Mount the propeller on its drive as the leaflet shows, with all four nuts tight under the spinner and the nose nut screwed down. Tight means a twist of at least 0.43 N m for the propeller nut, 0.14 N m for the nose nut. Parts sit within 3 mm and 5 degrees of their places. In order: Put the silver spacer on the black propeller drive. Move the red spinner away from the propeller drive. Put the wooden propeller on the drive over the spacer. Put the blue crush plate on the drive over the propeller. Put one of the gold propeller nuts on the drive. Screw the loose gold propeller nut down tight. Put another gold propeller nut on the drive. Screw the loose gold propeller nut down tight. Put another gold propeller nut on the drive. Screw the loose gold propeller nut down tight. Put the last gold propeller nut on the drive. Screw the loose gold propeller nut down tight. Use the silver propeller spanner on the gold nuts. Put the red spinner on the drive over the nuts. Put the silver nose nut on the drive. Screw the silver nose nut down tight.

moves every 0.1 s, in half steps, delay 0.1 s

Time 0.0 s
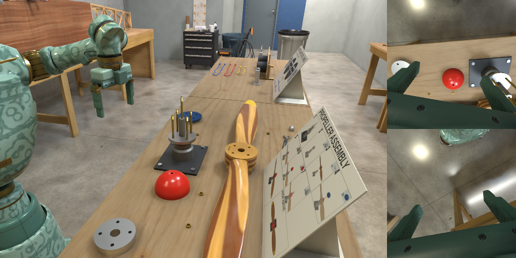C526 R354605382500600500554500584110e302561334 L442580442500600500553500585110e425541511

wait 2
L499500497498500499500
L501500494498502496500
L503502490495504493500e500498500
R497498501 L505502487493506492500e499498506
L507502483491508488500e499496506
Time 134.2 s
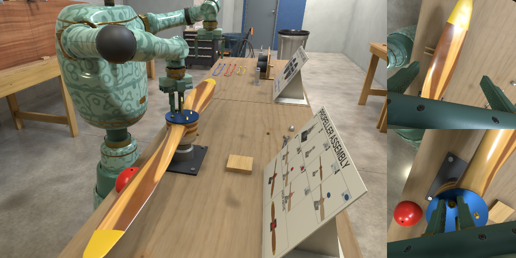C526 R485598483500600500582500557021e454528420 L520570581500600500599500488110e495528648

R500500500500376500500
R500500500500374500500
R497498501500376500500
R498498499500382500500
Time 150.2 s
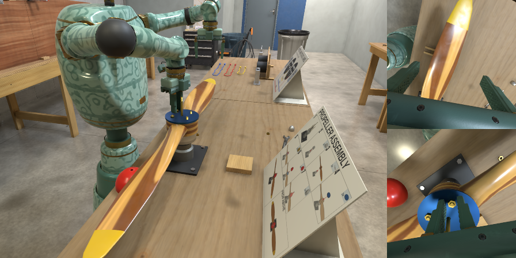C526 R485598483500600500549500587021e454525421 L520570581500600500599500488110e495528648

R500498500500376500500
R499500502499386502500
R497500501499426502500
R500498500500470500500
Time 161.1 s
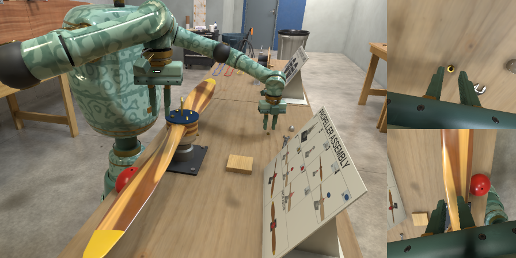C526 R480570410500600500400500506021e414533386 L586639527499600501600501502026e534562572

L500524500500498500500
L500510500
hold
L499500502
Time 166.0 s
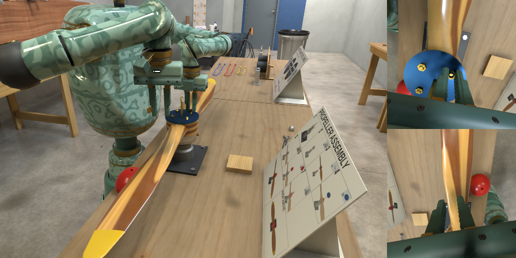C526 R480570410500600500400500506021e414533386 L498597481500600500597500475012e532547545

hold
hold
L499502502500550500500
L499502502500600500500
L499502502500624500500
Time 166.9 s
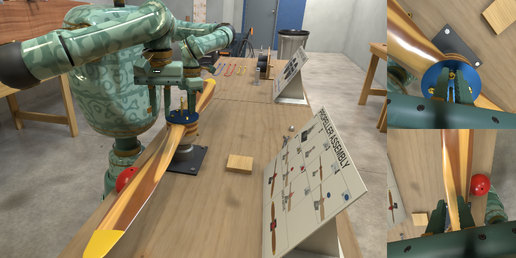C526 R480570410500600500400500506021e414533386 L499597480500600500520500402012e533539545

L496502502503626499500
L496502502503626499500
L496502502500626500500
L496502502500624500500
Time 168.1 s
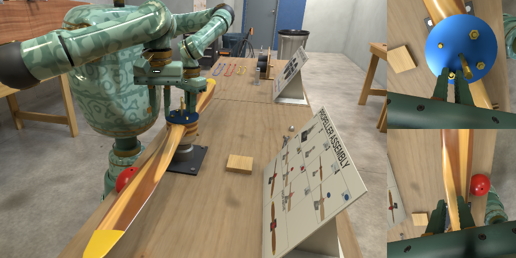C526 R480570410500600500400500506021e414533386 L498597480500600499439501579012e530521542

L499502506503626499500
L499502506503626499500
L500502504500626500500
L500502504500626500500
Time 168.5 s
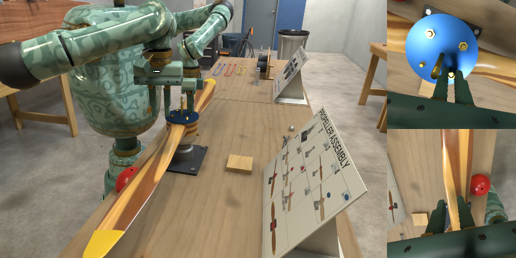C526 R480570410500600500400500506021e414533386 L498597480500600499535501594012e528516541

L500502504501608498515
L500502504503526499509
L499502502500436500500e505512503
L500500500500386500500
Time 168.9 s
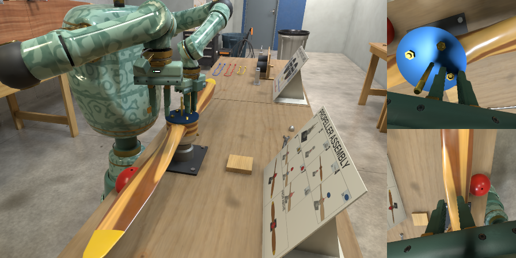C526 R480570410500600500400500506021e414533386 L498598481500600500563500578021e528515541

L500500500500376500500
L500500500500374500500
L500500500500376500500
L500500500500376500500
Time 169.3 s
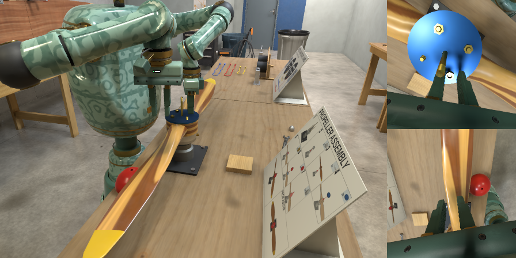C526 R480570410500600500400500506021e414533386 L498598481500600500479500598021e529518542

L500502500500376500500
L500502500500374500500
L500502500500376500500e507528504
L500500500501376498500
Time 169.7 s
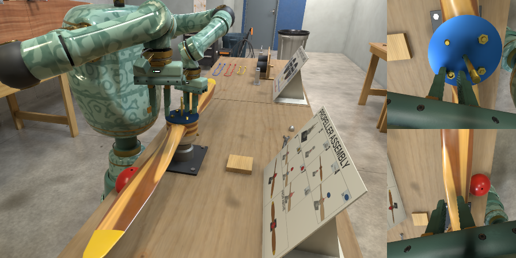C526 R480570410500600500400500506021e414533386 L498598481499600500411500545021e530522542

L498500499501374498500
L497498501500374500500
L497498501500374500500
L499498502500374500500
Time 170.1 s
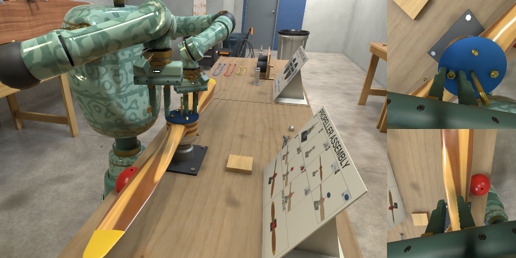C526 R480570410500600500400500506021e414533386 L498598481500600500409500458021e531528543

L499500502501376498500
L499500502501374498500
L500500500500376500500e502538504
L500500500500376500500
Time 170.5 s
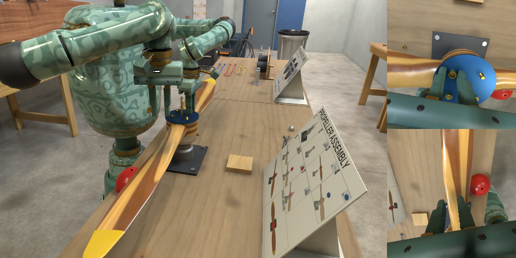C526 R480570410500600500400500506021e414533386 L498598481500600500476500403021e532533544

L500500500500376500500
L500500500501376498500
L499500502501376498500
L499500502500376500500
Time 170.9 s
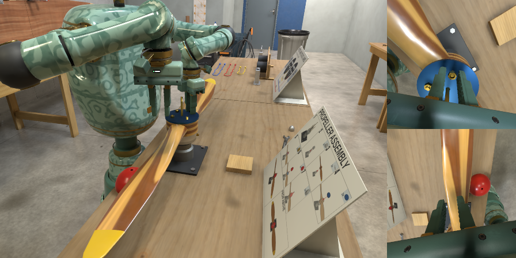C526 R480570410500600500400500506021e414533386 L498598481500600500561500421021e532541544

L497502501500384500500
L500502500500424500500
hold
L500498500
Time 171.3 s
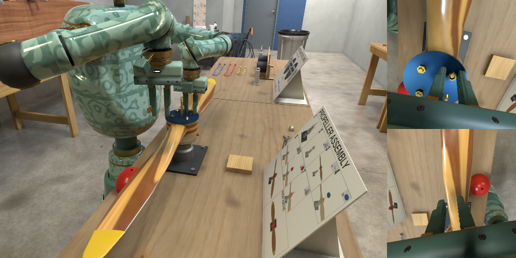C526 R480570410500600500400500506021e414533386 L498598480500600500597500476021e532547545

L499498502500500500500
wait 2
L500500500500550500486
L500500500500600500500
L500500500500624500500
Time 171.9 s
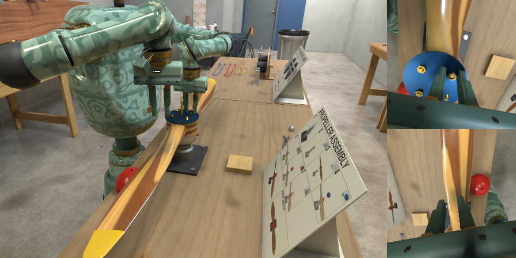C526 R480570410500600500400500506021e414533386 L498598480500600500589500455012e532544545

L497498501500626500500
L497498501500626500500
L497498501500626500500
L497498501500626500500
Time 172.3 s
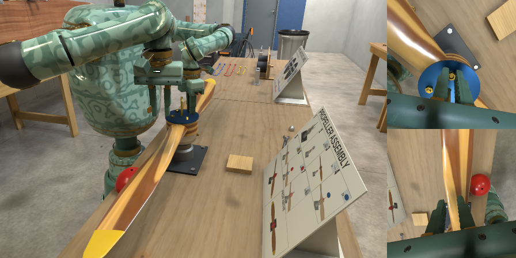C526 R480570410500600500400500506021e414533386 L498598480500600500531500405012e532538544

L496498502500624500500
L496498502500626500500
L496498502500624500500
L496498502500624500500e498480499
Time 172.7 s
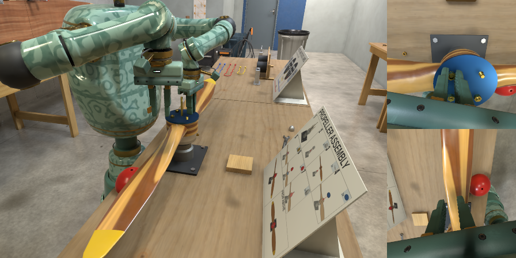C526 R480570410500600500400500506021e414533386 L498598480500600500445500417012e532531543

L498498503500626500500
L498498503500626500500
L498498503500624500500
L498498503500624500500
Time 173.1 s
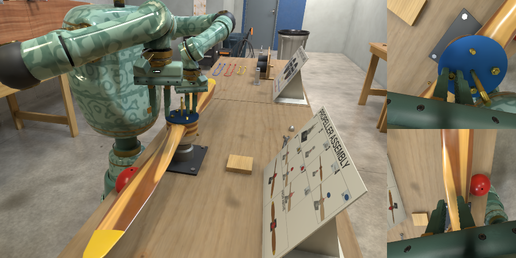C526 R480570410500600500400500506021e414533386 L498598480500600500400500491012e531527543

L498498503500624500500
L500498504500624500500
L500498504500624500500
L500498504500624500500
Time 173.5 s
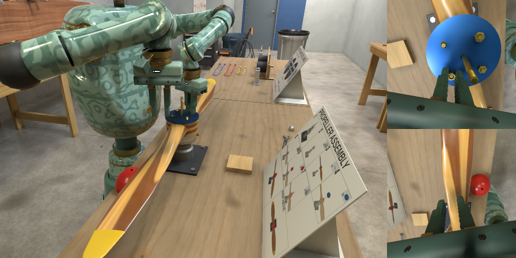C526 R480570410500600500400500506021e414533386 L498598480500600500431500572012e530522542

L500498504500626500500
L501498503500624500500
L501498503500624500500
L501498503500626500500
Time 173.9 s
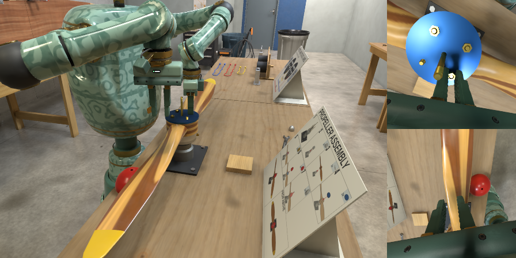C526 R480570410500600500400500506021e414533386 L498599480499600500513500599012e529518541

L501498503501608498514
L501498503501524498509
L500498500500434500500
L500500500500386500500
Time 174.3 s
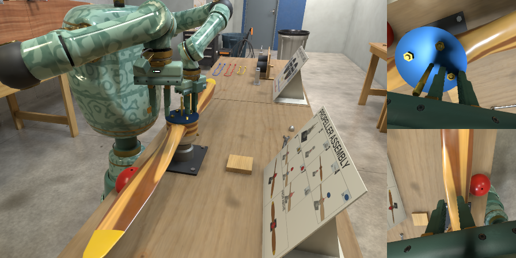C526 R480570410500600500400500506021e414533386 L498598481500600500563500578021e528516541

L500498500500376500500
L499498502500376500500
L499500502500376500500e509522505
L499500502501376498500
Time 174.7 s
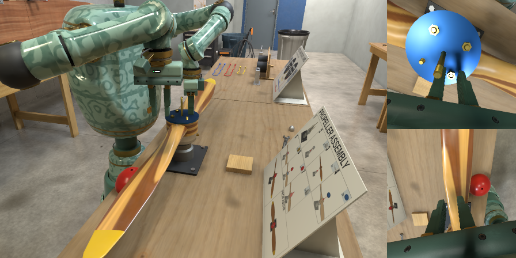C526 R480570410500600500400500506021e414533386 L498598481499600500491500600021e529518541

L500498500501374498500
L500498500498374499500
L500498500498376499500
L499500502500376500500
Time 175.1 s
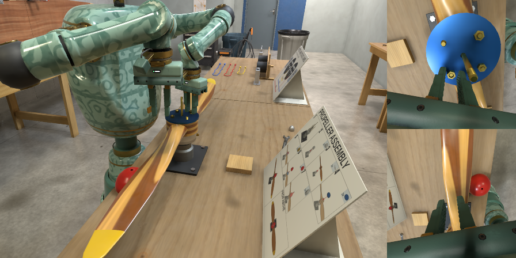C526 R480570410500600500400500506021e414533386 L498598481500600500417500555021e530522542

L498500499500374500500
L499500502500376500500
L499500502500376500500
L500500500500376500500e506532506
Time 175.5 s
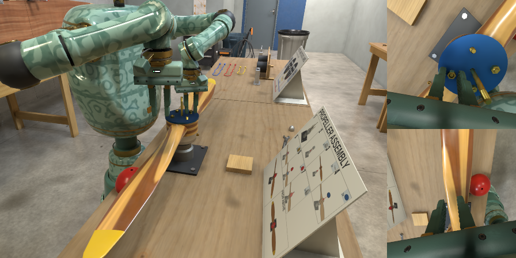C526 R480570410500600500400500506021e414533386 L498598481500600500405500470021e531527543

L498500499500376500500
L500500500501374498500
L500500500501376498500
L497498501500374500500
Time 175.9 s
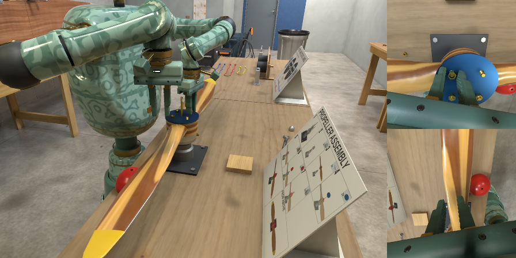C526 R480570410500600500400500506021e414533386 L498598481500600500463500407021e532533544

L497498501500376500500
L499500502500376500500
L500500500500376500500
L500500500500376500500
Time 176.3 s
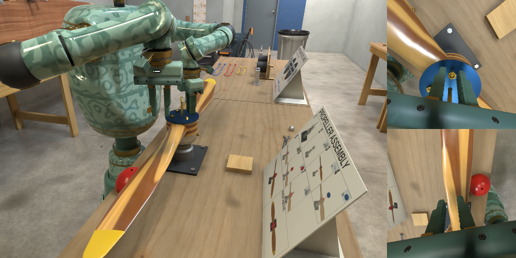C526 R480570410500600500400500506021e414533386 L498598481500600500550500413021e532539544

L500500500500386500500
L500500500500426500500
hold
hold
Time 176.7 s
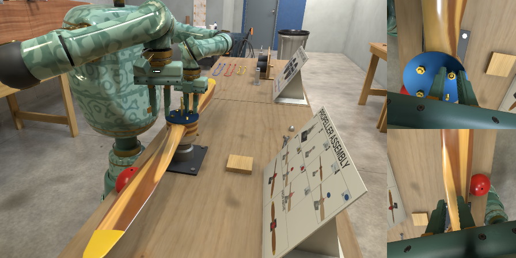C526 R480570410500600500400500506021e414533386 L498598480500600500596500474021e532546545

hold
L497500501500550500486
L499500502500600500500
L499500502500624500500
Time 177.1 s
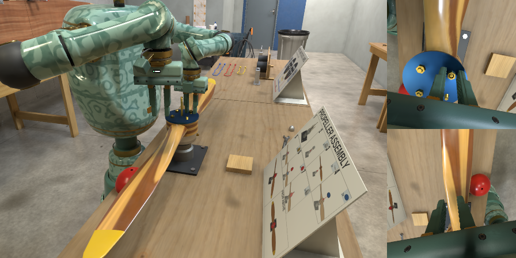C526 R480570410500600500400500506021e414533386 L498598480500600500588500453012e532543544

L499500502500626500500
L499500502500624500500e501470498
L498498503501626498500
L498498503501624498500
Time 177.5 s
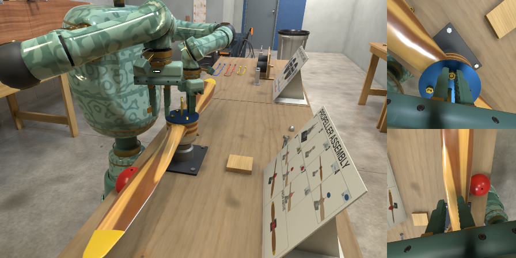C526 R480570410500600500400500506021e414533386 L498598480500600500518500402012e532536544

L498498503500624500500
L498498503500624500500
L498498503500626500500
L498498503500626500500
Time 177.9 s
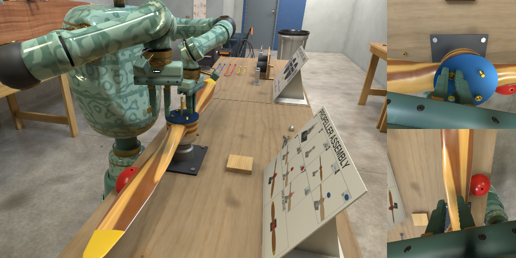C526 R480570410500600500400500506021e414533386 L498598480500600500444500417012e532531543

L498498503500624500500
L498498503500624500500
L499498502500624500500
L499498502500624500500
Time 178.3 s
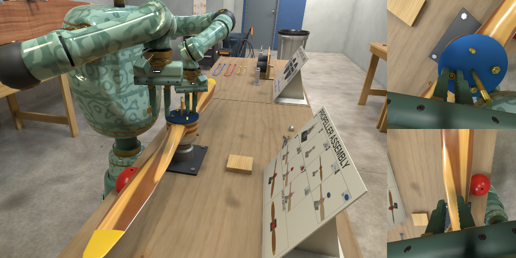C526 R480570410500600500400500506021e414533386 L498598480500600500400500503012e531524542

L499498502500626500500
L498498503500626500500
L498498503500626500500
L498498503500626500500
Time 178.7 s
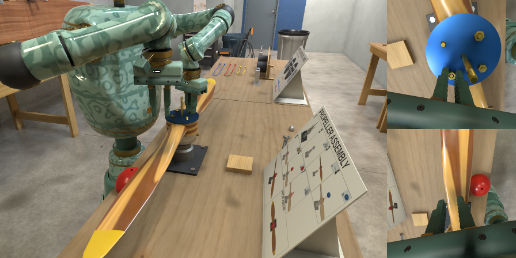C526 R480570410500600500400500506021e414533386 L498598480500600500432500573012e530521542

L498498503500626500500
L498498503500624500500
L498500503500624500500
L498500503501624498500
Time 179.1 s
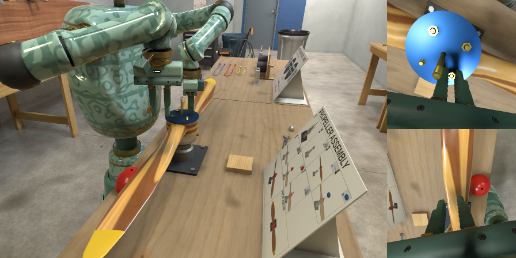C526 R480570410500600500400500506021e414533386 L498599480499600500515501599012e528517541

L498498503501608498514
L498498503500526500509
L498498503500434500500
L502498501500384500500
